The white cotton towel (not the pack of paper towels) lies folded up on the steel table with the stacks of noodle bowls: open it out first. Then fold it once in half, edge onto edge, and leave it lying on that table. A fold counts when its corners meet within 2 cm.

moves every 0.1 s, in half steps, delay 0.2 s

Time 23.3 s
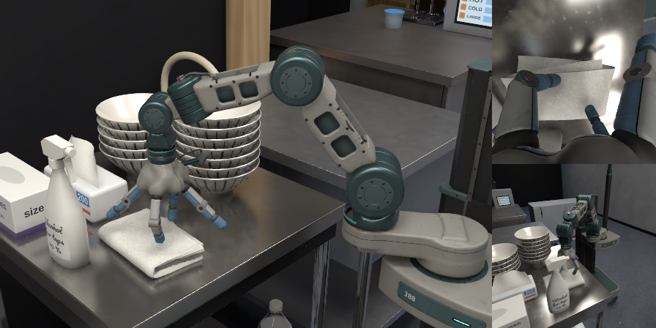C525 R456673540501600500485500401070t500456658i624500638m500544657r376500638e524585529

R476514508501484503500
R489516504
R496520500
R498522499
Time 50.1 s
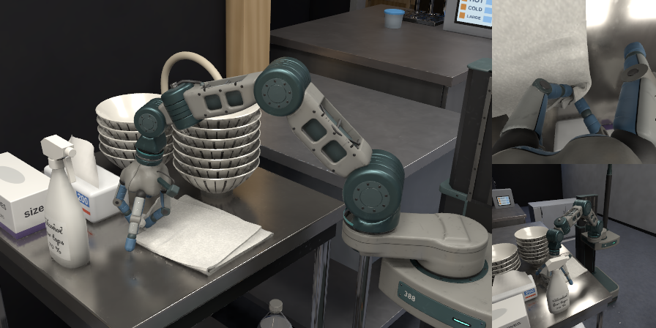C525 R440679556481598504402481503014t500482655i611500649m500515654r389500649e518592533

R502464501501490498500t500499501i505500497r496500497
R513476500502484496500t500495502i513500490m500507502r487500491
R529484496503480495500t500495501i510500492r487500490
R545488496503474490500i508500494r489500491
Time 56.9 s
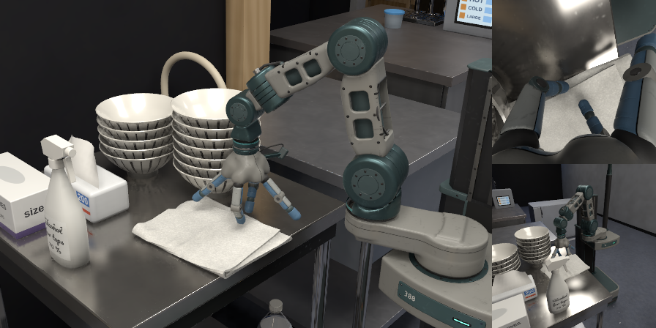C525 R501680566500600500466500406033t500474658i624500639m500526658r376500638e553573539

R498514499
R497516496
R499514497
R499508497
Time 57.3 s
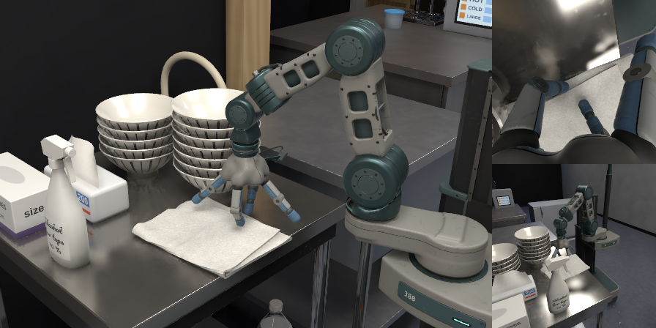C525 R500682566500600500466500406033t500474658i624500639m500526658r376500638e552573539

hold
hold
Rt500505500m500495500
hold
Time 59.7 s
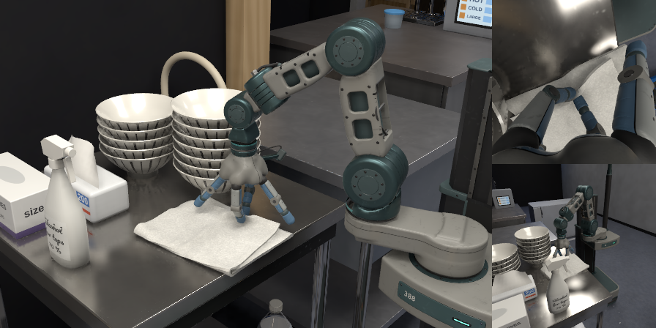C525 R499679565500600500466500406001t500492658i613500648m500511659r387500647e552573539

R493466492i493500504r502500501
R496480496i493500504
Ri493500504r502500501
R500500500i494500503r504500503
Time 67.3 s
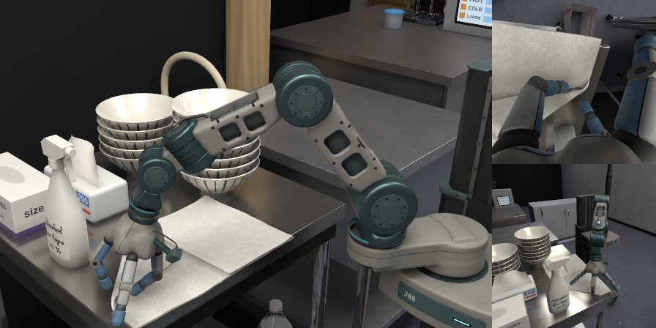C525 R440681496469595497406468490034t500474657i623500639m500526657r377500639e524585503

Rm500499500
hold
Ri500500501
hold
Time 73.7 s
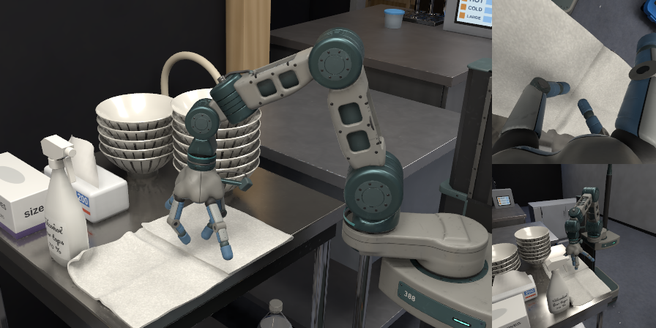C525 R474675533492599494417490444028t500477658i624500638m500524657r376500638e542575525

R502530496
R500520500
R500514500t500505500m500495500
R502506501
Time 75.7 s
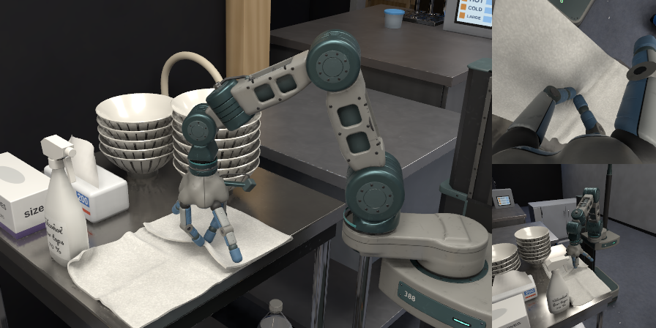C525 R479676535500600500419500441000t500492659i620500641m500511659r382500643e540576523

R501494503i494500504r507500505
R500500500i494500504r507500505
Ri495500504r507500504
Ri496500503r507500504
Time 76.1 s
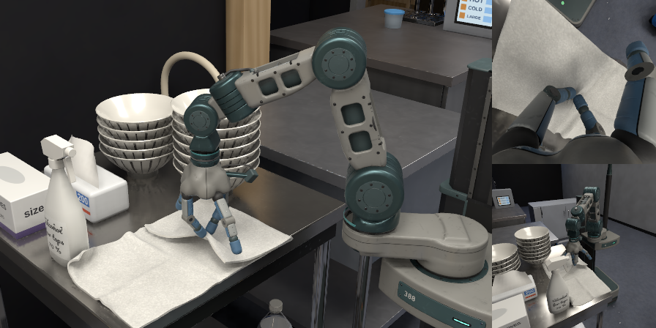C525 R479673536500600500419500441000t500492659i612500646m500511659r390500649e543575524

Ri495500503r507500504
Ri494500504r507500504
Ri494500503
Ri495500503
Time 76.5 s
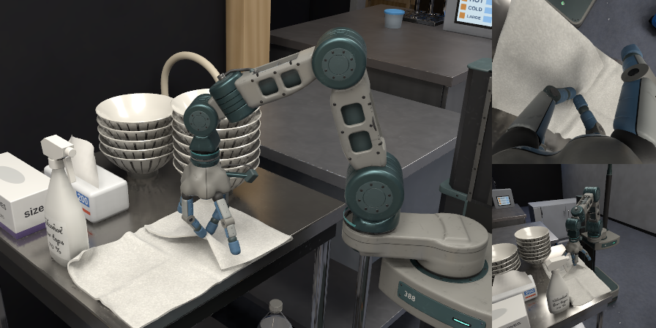C525 R480673536500600500419500441000t500492659i608500650m500511659r397500653e543575524

Ri494500503
hold
Ri496500502
hold
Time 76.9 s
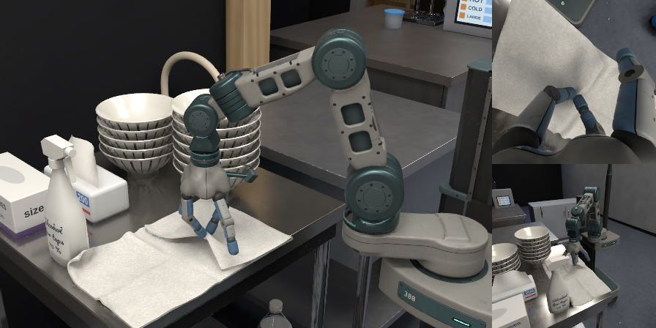C525 R480673536500600500419500441000t500492659i600500654m500511659r402500656e543575524

hold
hold
hold
hold
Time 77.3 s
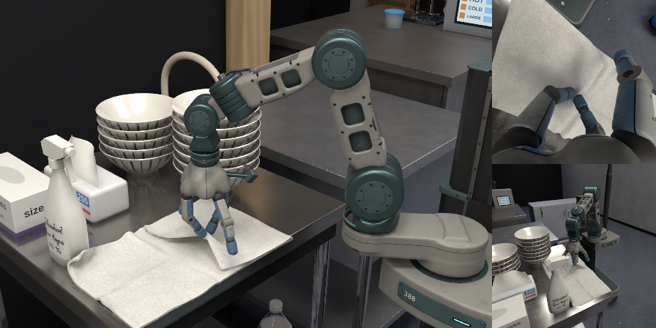C525 R480673536500600500419500441000t500492659i598500655m500511659r402500656e543575524

hold
hold
hold
hold
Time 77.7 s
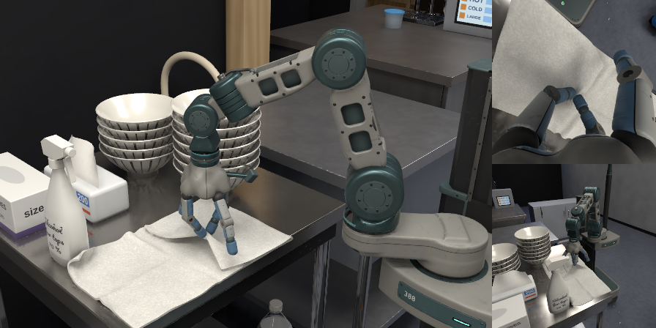C525 R480673536500600500419500441000t500492659i598500655m500511659r402500656e543575524

hold
hold
hold
hold
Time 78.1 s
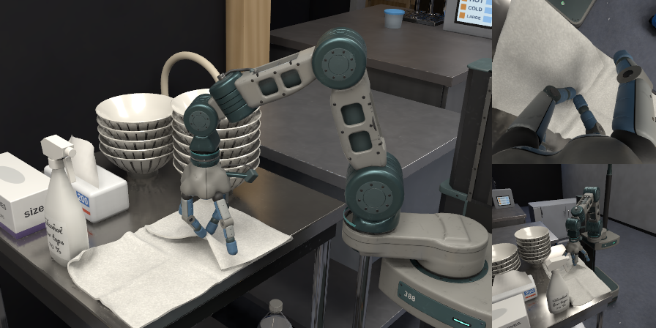C525 R480673536500600500419500441000t500492659i598500655m500511659r402500656e543575524

hold
hold
hold
hold
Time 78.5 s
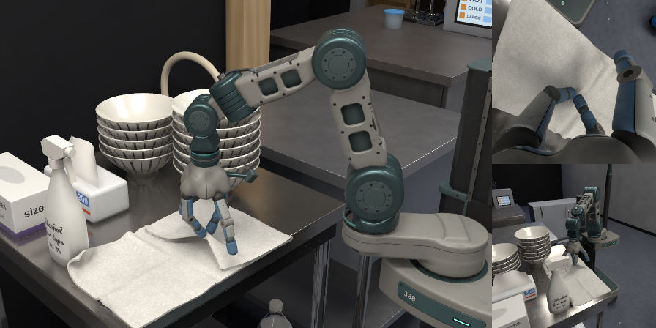C525 R480673536500600500419500441000t500492659i598500655m500511659r402500656e543575524

hold
hold
hold
hold
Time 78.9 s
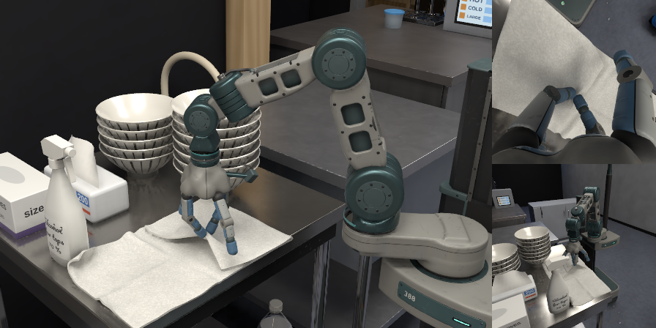C525 R480673536500600500419500441000t500492659i598500655m500511659r402500656e543575524

hold
hold
hold
hold
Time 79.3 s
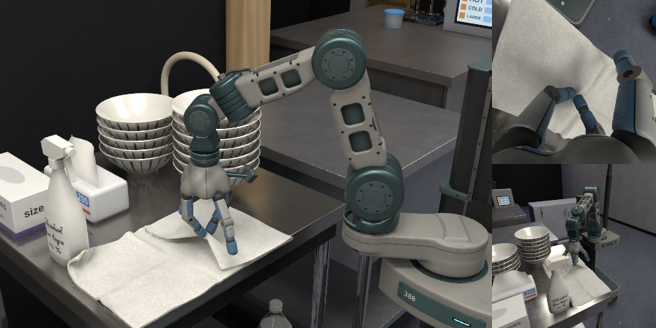C525 R480673536500600500419500441000t500492659i598500655m500511659r402500656e543575524

hold
hold
hold
hold
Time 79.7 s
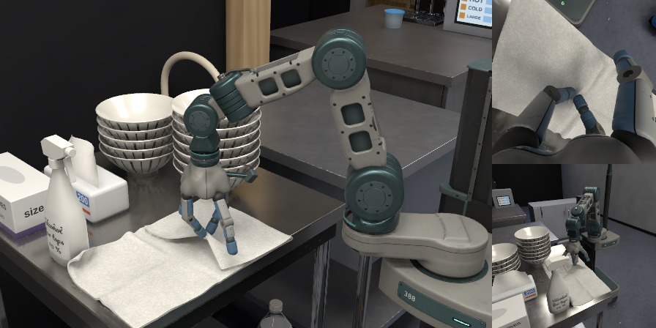C525 R480673536500600500419500441000t500492659i598500655m500511659r402500656e543575524

hold
hold
hold
hold
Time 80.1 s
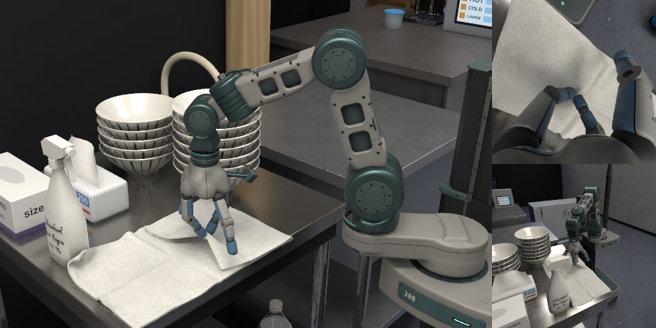C525 R480673536500600500419500441000t500492659i598500655m500511659r402500656e543575524

hold
hold
hold
hold
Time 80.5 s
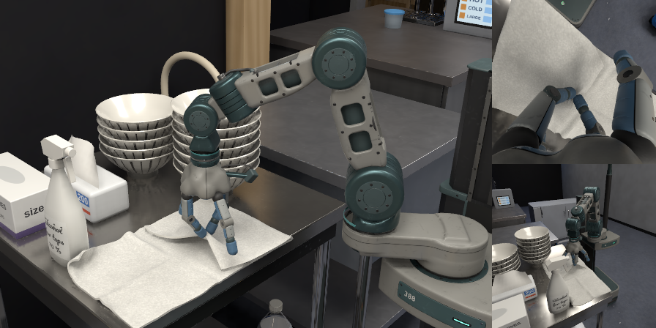C525 R480673536500600500419500441000t500492659i598500655m500511659r402500656e543575524

hold
hold
hold
hold
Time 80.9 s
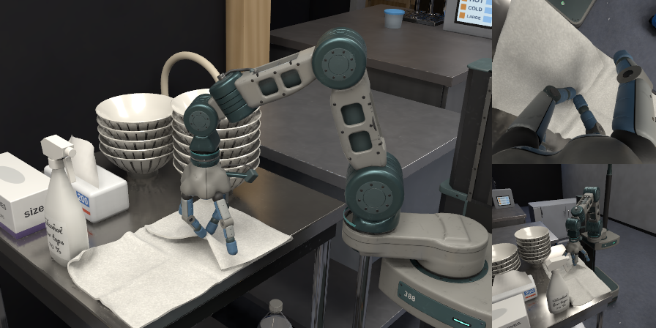C525 R480673536500600500419500441000t500492659i598500655m500511659r402500656e543575524

hold
hold
hold
hold
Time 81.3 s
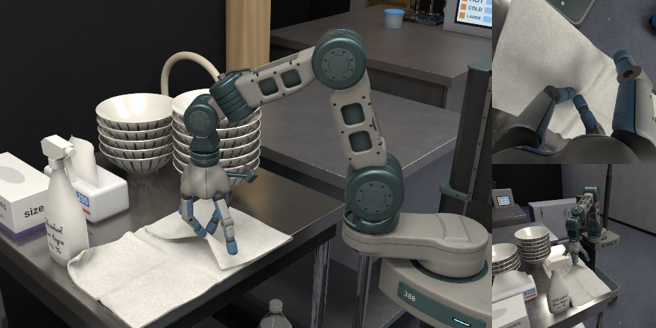C525 R480673536500600500419500441000t500492659i598500655m500511659r402500656e543575524

hold
hold
hold
hold
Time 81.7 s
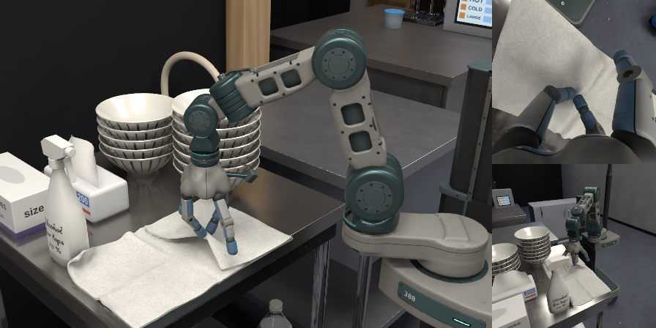C525 R480673536500600500419500441000t500492659i598500655m500511659r402500656e543575524

hold
hold
hold
hold
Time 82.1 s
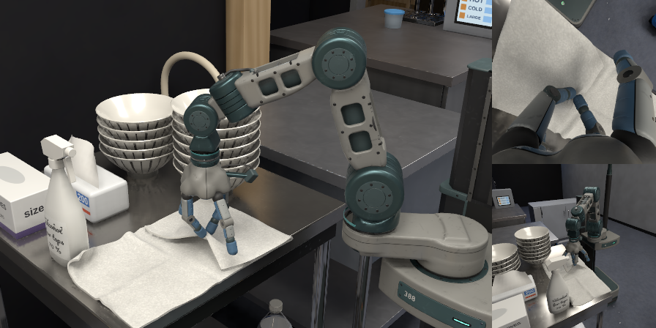C525 R480673536500600500419500441000t500492659i598500655m500511659r402500656e543575524

hold
hold
hold
hold
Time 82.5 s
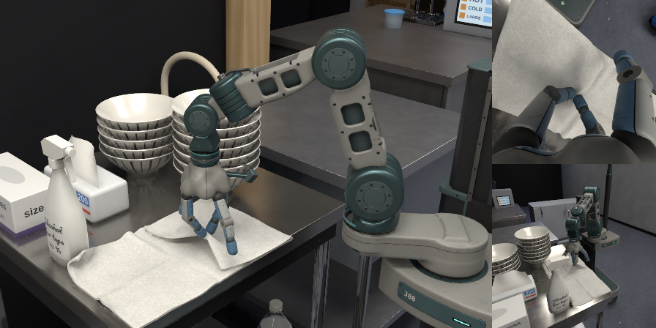C525 R480673536500600500419500441000t500492659i598500655m500511659r402500656e543575524

hold
hold
hold
hold
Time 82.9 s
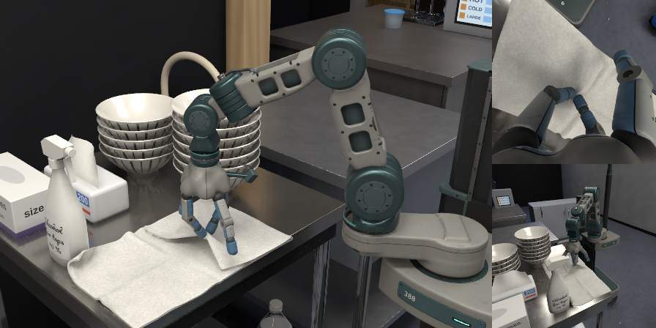C525 R480673536500600500419500441000t500492659i598500655m500511659r402500656e543575524

hold
hold
hold
hold
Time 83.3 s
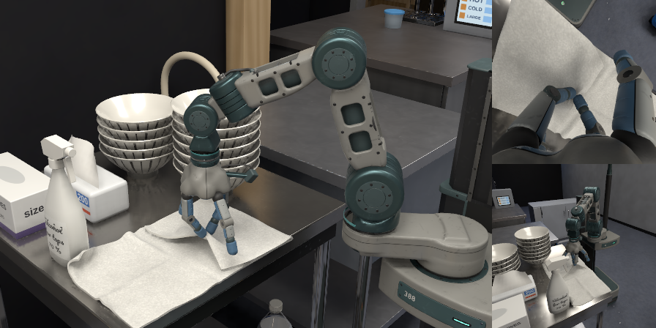C525 R480673536500600500419500441000t500492659i598500655m500511659r402500656e543575524

hold
hold
hold
hold
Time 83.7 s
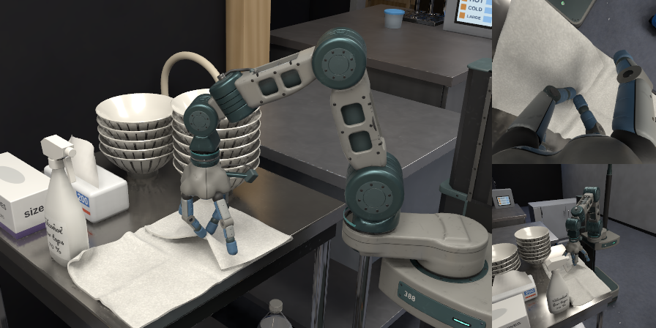C525 R480673536500600500419500441000t500492659i598500655m500511659r402500656e543575524

hold
hold
hold
hold
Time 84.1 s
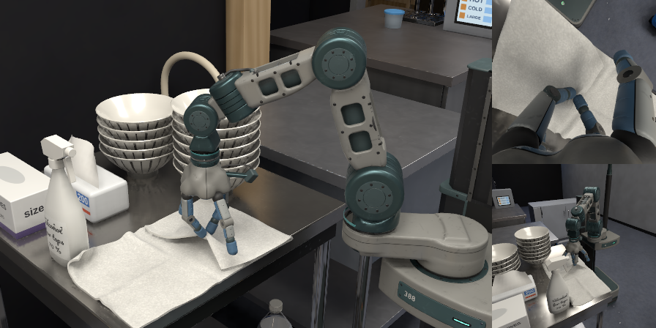C525 R480673536500600500419500441000t500492659i598500655m500511659r402500656e543575524

hold
hold
hold
hold
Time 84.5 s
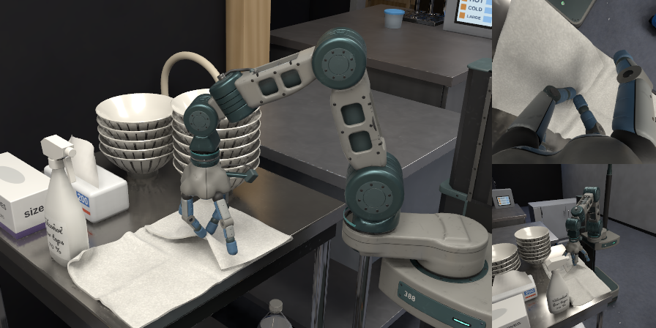C525 R480673536500600500419500441000t500492659i598500655m500511659r402500656e543575524

hold
hold
hold
hold
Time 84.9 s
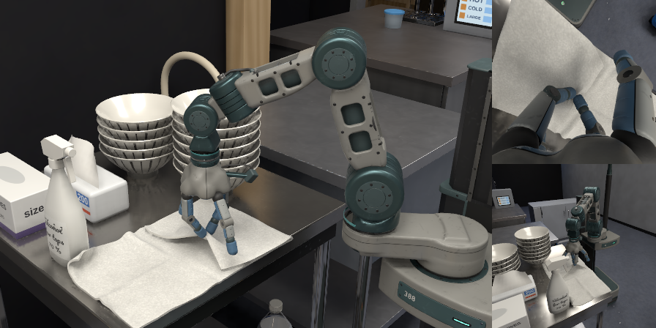C525 R480673536500600500419500441000t500492659i598500655m500511659r402500656e543575524

hold
hold
hold
hold
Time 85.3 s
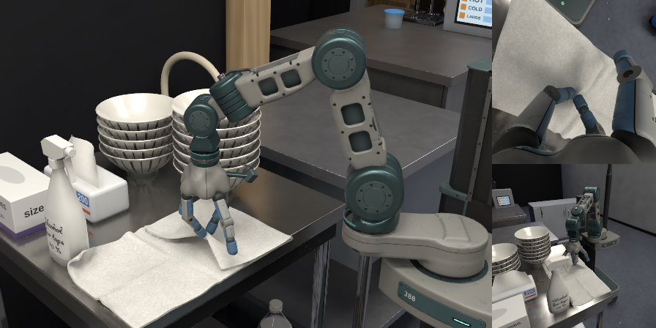C525 R480673536500600500419500441000t500492659i598500655m500511659r402500656e543575524

hold
hold
hold
hold
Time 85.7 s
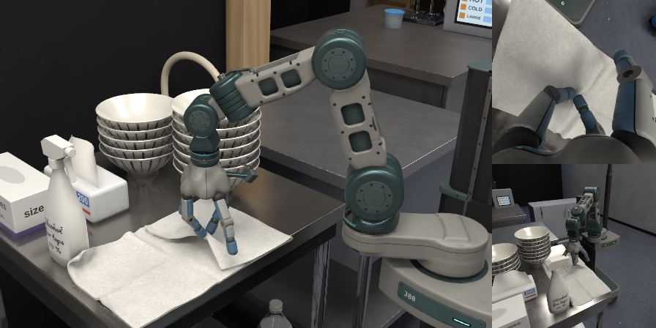C525 R480673536500600500419500441000t500492659i598500655m500511659r402500656e543575524

hold
hold
hold
hold
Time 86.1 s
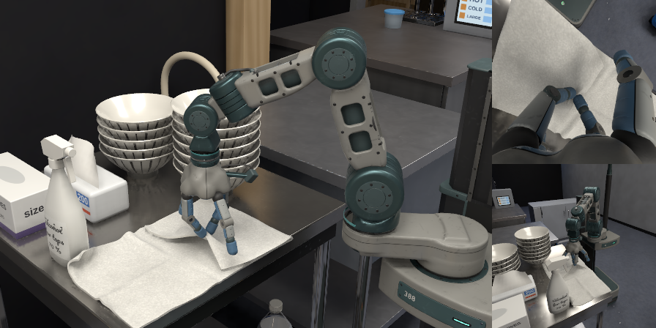C525 R480673536500600500419500441000t500492659i598500655m500511659r402500656e543575524

hold
R503496499500502500500
R512484499501514503500
R520468501504528504500
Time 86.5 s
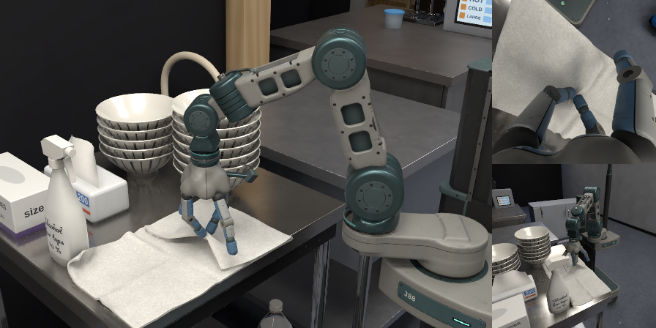C525 R480673536500600500419500441000t500492659i598500655m500511659r402500656e543575524

R528460503505536507500
R528462503505536507500
R528464507505536507500
R529466510504536506500
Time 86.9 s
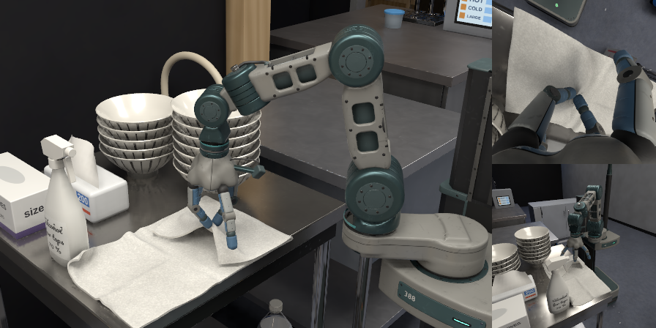C525 R484666536496600503409498459000t500492659i598500655m500511659r402500656e550573521

R530468513503534508500
R529468514504534509500
R528470516504536509500
R527472518503536508500
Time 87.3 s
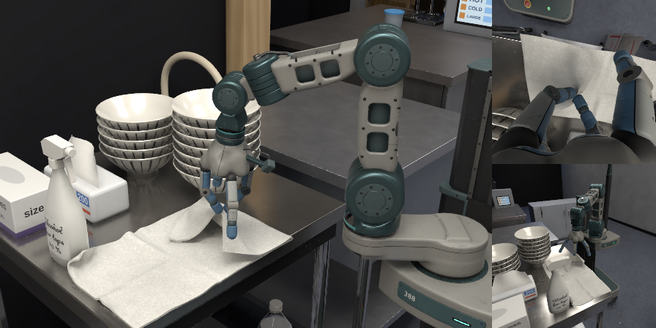C525 R490659539491599508402493483000t500492659i598500655m500511659r402500656e560571517

R528474521502534510500
R530476521504534511500
R532476525503536513500
R535478529501536512500
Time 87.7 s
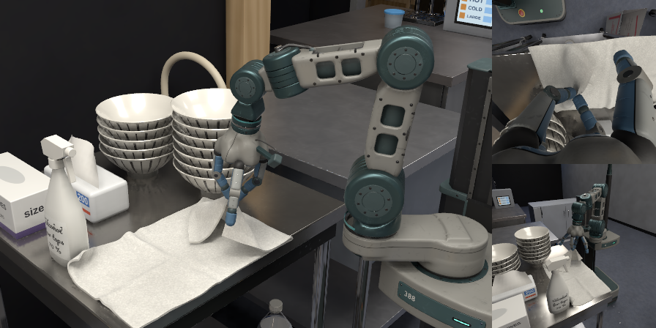C525 R496653543486598513402485509000t500492659i598500655m500511659r402500656e570572514

R538480537501534512500
R542482541501532512500
R553484551500534513500
R562486564498534513500
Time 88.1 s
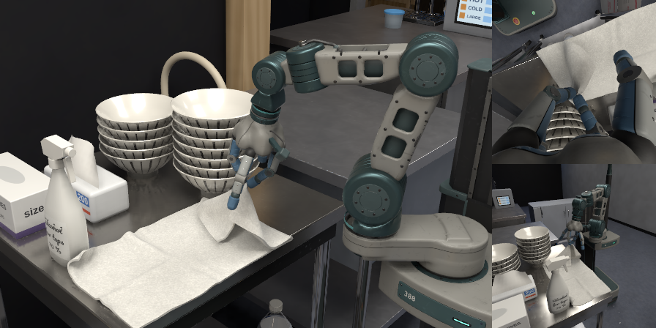C525 R503649549481597518409476533000t500492659i598500655m500511659r402500656e580573510

R569490572499528511500
R572496579499522506500e528526489
R572510580502512501500e512520499
R569526581504502497500e499510506
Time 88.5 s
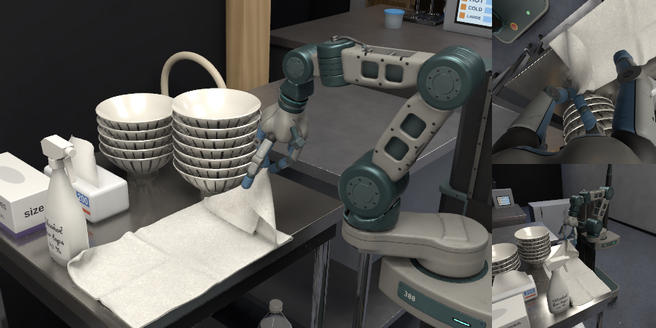C525 R517646563477595522421468552000t500492659i598500655m500511659r402500656e589578506

R562544578505498494500
R556554575506496492500
R547562571505488489500e459480529
R541568565503482486500e432468538
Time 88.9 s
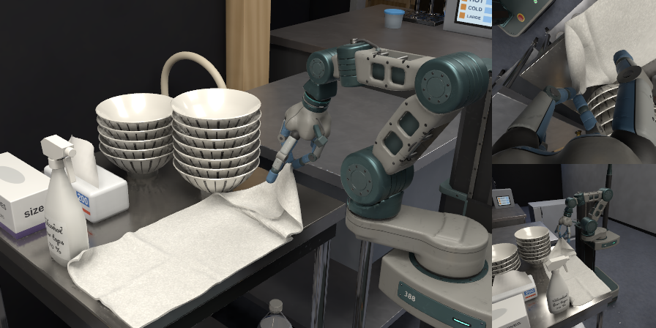C525 R531653580479595525421469553000t500492659i598500655m500511659r402500656e589581507

R534572557500476482500e434466561
R530570551498472481500e444468577
R527562545496470485500e451476581
R521556538495468488500e458484580
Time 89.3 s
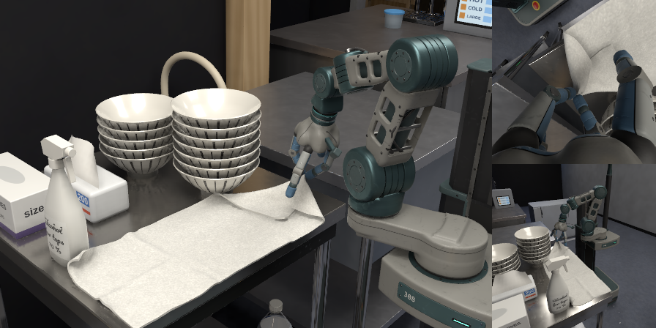C525 R539667593486596522411477541000t500492659i597500655m500511659r402500656e578575517

R518550531491468491500e469494581
R516544526489470495500t500530478m500456464
R510526516492482498500t500520485i507500497m500468475r493500496
R504508504498494499500t500500494i514500492m500493491r485500491
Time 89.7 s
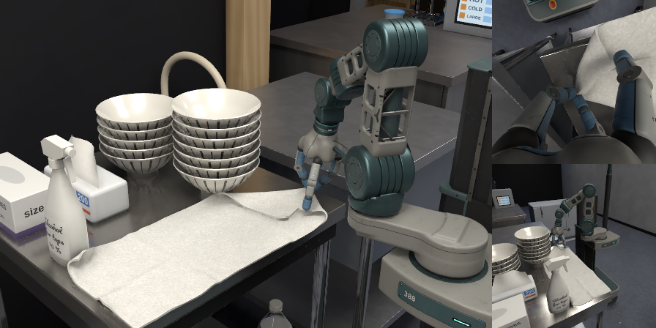C525 R544679600489598513403486520000t500492659i597500655m500510659r402500656e570571535

Rt500485499i520500488m500512498r479500486
Rt500484500i514500490m500516500r482500487
R499500502500500500500t500484502i513500490m500517502r487500490
R500500500t500494501i509500492m500508501r492500494
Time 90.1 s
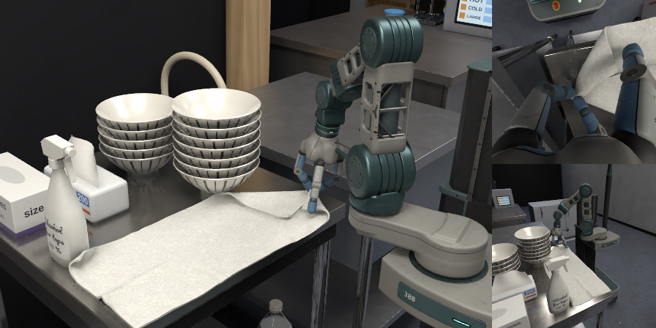C525 R545681601489599511402487515011t500484656i613500647m500514656r386500646e569571541

Rt500499500i506500495m500502500
Rt500502500i503500497m500499500
hold
hold
